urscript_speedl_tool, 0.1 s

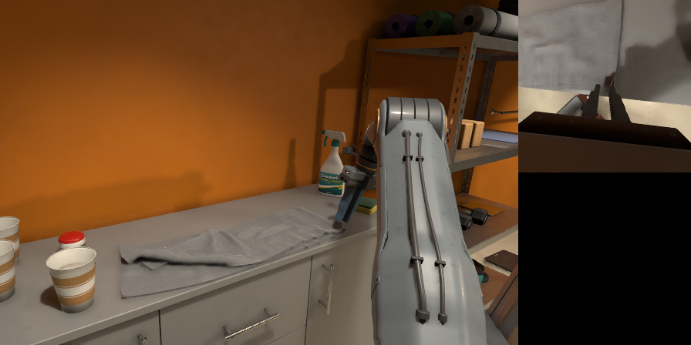R 275 434 1003, -29 96 4, 85 24 47, 22. Camera 1349, 1 28 96, 100 -3 0

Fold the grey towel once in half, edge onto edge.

speedl(in_tool([0.030, -0.245, -0.083, -0.12, -0.06, 0.01]), a=5)
rq_move(168)
